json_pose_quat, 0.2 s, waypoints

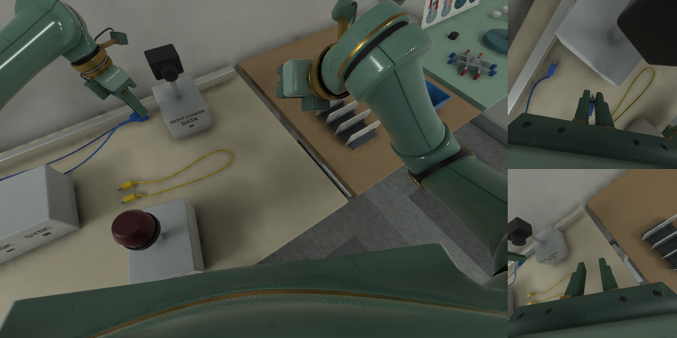R 470 -118 221, 64 20 -75, 10 -98 -18, 25. L 569 236 112, -5 -24 -97, -67 -71 20, 11. Base. Camera 147 -8 513, 47 -6 -88, -12 -99 0
{"right": {"position": [0.470, -0.118, 0.221], "rotation": [0.102, -0.934, -0.014, -0.342], "gripper": 0.025}, "left": {"position": [0.569, 0.236, 0.112], "rotation": [0.119, 0.924, -0.362, 0.022], "gripper": 0.011}, "base": [0.000, 0.000, 0.000]}

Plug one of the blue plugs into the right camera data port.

{"right": {"position": [0.457, -0.082, 0.217], "rotation": [0.141, -0.940, -0.013, -0.311]}, "left": {"position": [0.554, 0.229, 0.118], "rotation": [0.157, 0.940, -0.301, 0.015], "gripper": 0.001}}
